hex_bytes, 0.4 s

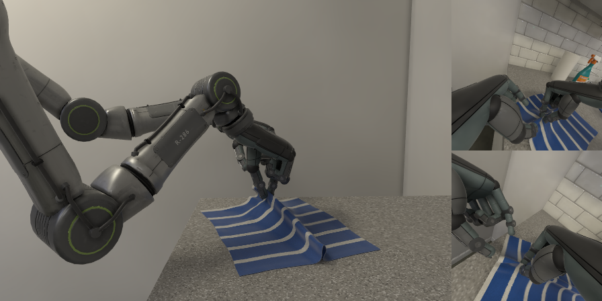R 82 256 793, -3 99 12, 99 1 16, 0, tips 17 44 148, 21 59 149, 8 54 75, -12 51 66, -26 50 60. L 68 214 870, 0 62 -78, -100 0 0, 27, tips 18 -25 148, 18 -87 149, 7 -52 88, -12 -48 79, -25 -46 71. Camera 309, -1 20 98, 100 5 0

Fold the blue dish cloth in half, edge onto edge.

8017EC8187F17F57C5FFF7EA6668737C79CA8958007ED8698027EF83A8067ED834800800800800800800C35800800800800800800800800800800800800800800800
